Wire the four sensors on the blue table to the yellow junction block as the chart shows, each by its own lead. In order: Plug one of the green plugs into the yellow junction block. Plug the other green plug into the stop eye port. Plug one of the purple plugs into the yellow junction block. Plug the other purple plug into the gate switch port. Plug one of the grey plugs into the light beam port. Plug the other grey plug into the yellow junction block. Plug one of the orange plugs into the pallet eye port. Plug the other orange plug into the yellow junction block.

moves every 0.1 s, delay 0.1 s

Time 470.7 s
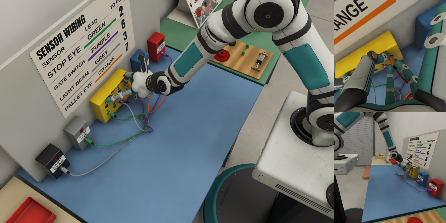C555 R464714436437560549558579480019t500484647i613463629m511515647r489515647l389464631e557592387

R496497504502499504500m464489477
Rr536489477
R496496504501500503500m464488477
hold
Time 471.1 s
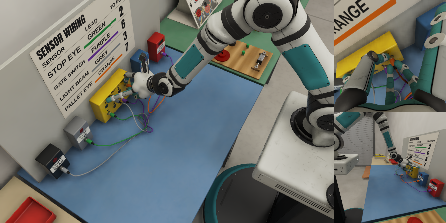C555 R464714436435557550556581481019t500484647i613463629m511515647r489515647l389464631e556592387

Rm464488476
R495497504r536488476
R495497504502500502500m464487476
R494497504502500503500m463487475
Rr537487475
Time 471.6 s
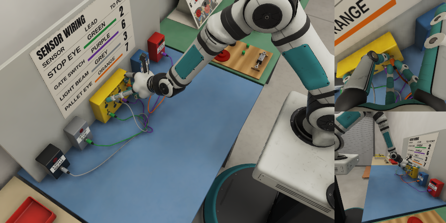C555 R464714436434556550556581482019t500484647i613463629m511514647r489515647l389464631e556592387

hold
Rm463486474
hold
R495497504r537486474
R496498504m462486474
R498498503m462485473
R500498502
R501497501r538486473
